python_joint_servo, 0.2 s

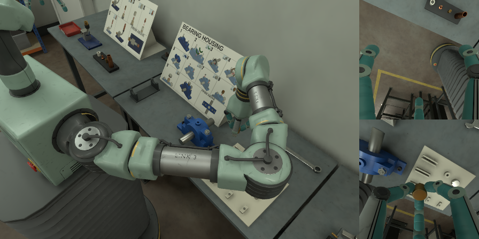R joints 104 68 -95 107 -123 119 -78, 434 -393 165, 0 0 -100, -23 -97 0, 21, tips 0 -17 146, 17 10 146, -16 10 146. L joints 154 71 -131 82 -135 148 -103, 379 554 324, 0 0 -100, 65 -76 0, 142, tips 0 82 147, 71 -41 147, -71 -41 147. Torso joints 361. Base. Camera -93 -565 792, 52 41 -75, 62 -78 0
right.servo_j([1.818, 1.193, -1.650, 1.875, -2.142, 2.078, -1.356])
right.gripper.move(0.021)
right.move_thumb(0.000, -0.017, 0.146)
right.move_index(0.017, 0.010, 0.146)
right.move_middle(-0.016, 0.010, 0.146)
left.servo_j([2.685, 1.237, -2.287, 1.423, -2.361, 2.589, -1.804])
left.gripper.move(0.142)
left.move_thumb(0.000, 0.082, 0.147)
left.move_index(0.071, -0.041, 0.147)
left.move_middle(-0.071, -0.041, 0.147)
torso.move(0.361)
base.move(0.000, 0.000, 0.000)

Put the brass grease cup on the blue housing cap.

right.servo_j([1.860, 1.149, -1.699, 1.923, -2.095, 2.038, -1.652])
right.gripper.move(0.006)
right.move_thumb(0.000, -0.010, 0.143)
right.move_index(0.007, 0.004, 0.141)
right.move_middle(-0.007, 0.004, 0.141)
left.servo_j([2.687, 1.234, -2.289, 1.419, -2.361, 2.591, -1.807])
torso.move(0.360)
